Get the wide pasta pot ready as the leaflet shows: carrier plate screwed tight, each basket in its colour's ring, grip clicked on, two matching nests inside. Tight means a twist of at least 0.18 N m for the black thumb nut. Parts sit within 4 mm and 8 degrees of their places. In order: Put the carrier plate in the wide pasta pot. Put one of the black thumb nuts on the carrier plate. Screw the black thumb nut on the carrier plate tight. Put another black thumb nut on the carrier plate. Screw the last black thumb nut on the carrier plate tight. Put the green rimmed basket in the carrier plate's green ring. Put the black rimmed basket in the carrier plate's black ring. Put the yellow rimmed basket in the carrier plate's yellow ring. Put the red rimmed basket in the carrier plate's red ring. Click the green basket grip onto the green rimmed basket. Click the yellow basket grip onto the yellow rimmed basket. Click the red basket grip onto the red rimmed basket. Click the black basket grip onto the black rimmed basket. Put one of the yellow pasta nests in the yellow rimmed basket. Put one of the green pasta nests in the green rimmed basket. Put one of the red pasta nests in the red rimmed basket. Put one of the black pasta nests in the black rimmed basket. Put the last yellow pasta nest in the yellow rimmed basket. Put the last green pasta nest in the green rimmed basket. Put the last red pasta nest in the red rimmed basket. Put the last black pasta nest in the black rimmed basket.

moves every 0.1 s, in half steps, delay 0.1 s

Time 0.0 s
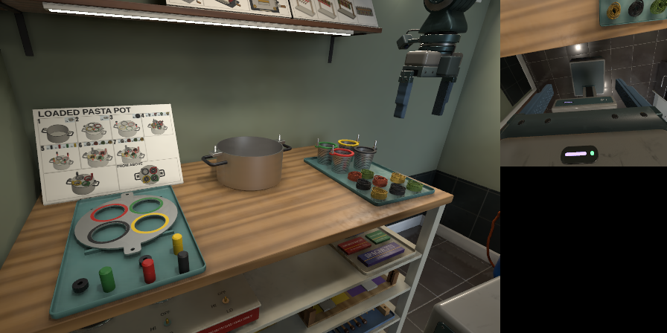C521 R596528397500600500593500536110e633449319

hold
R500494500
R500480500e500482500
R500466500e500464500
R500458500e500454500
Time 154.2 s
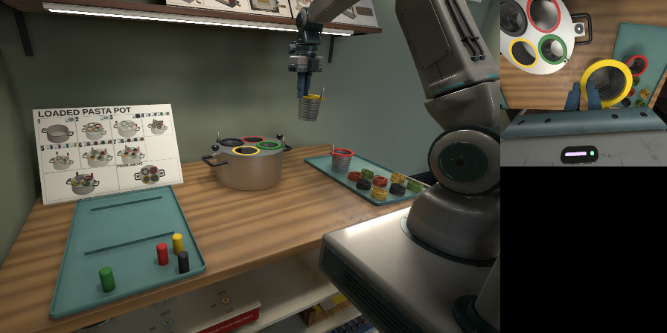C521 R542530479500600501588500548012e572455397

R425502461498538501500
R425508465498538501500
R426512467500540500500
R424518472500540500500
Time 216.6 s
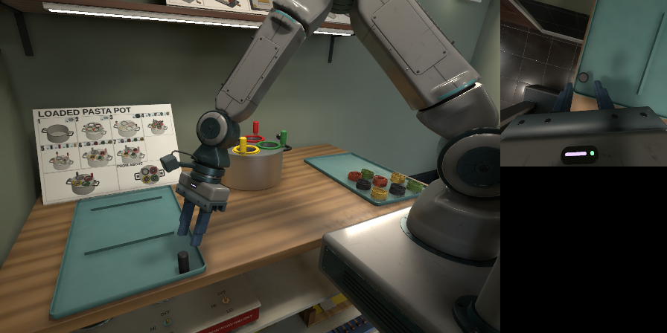C521 R471588360474593473429501570037e542465384

hold
R497512495
R493524490
R488536488
R488540488
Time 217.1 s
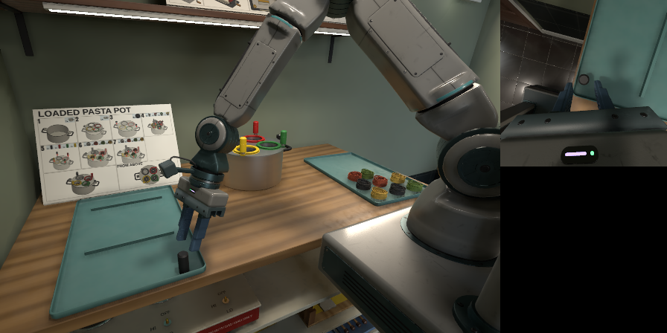C521 R469592358474593473429501570037e538468384

R490536489
R494530492
R495522494
R496516495
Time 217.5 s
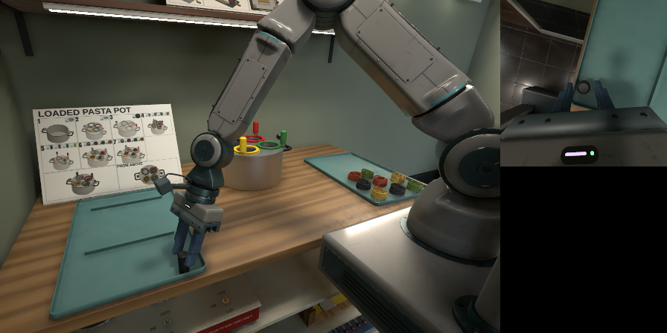C521 R468599356474593473429501570037e534473384

hold
R500502500
hold
hold
R500500500500500500463
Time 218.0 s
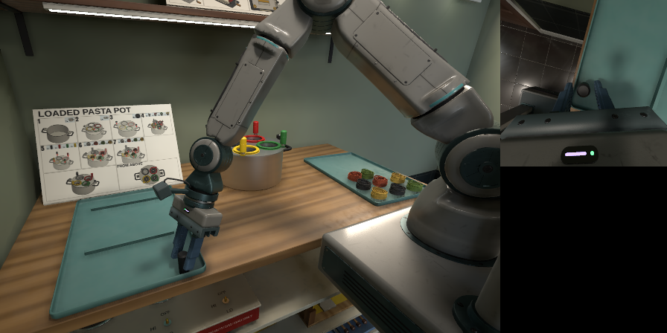C521 R467600356474593473429501570037e533473384

hold
hold
hold
R501490502
R501472502
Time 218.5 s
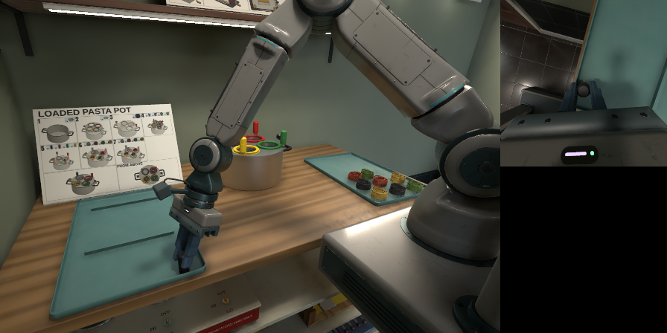C521 R467600356474593473429501570021e533473384

R501450520500504500500
R500434551500508500500
R503432579500516500500
R504438591500526500500
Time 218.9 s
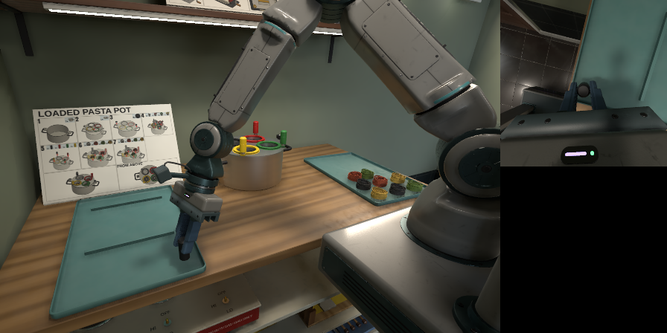C521 R467589363473593474431500573021e541466386

R502446590500532500500
R501452589500536500500
R501456589500538500500
R502460586500538500500
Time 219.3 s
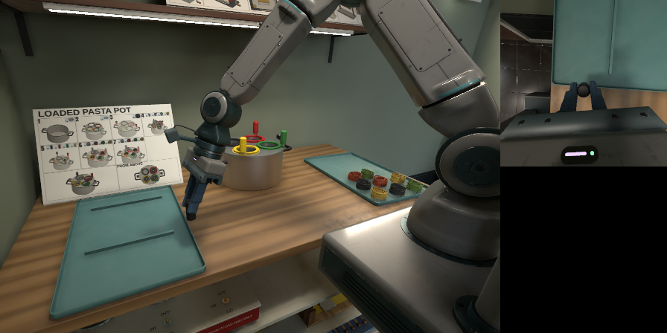C521 R468578382467593481450501587021e550460386

R501462589500538500500e519484489
R502464590500538500500
R502464590500538500500
R502464592500538500500
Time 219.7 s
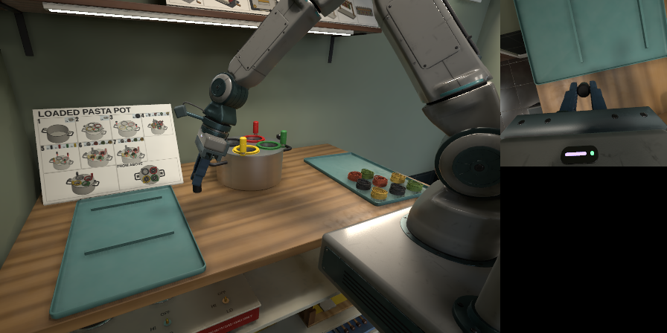C521 R468570400463593490476501597021e553458385

R502466592500538500500
R502468592502538499500
R502468592502538499500
R502468592500538500500
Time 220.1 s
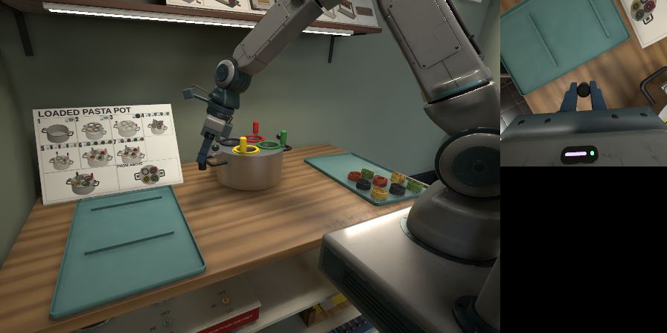C521 R468563420462593501503501600021e554457385

R503470594500538500500
R502472595500538500500
R503474594500538500500
R506474595502540499500
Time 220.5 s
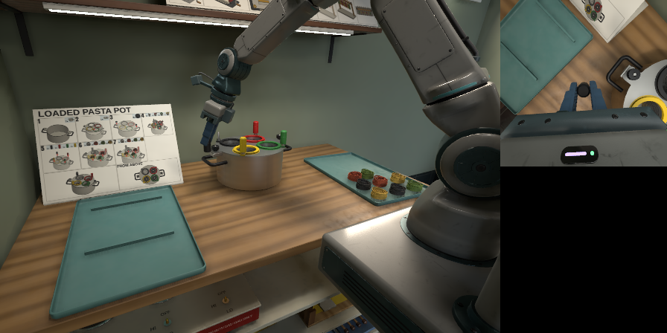C521 R469557439464593510530501595021e551460387

R507476597503540501500
R506478595501538502500
R506480595500538500500
R505480598500538500500
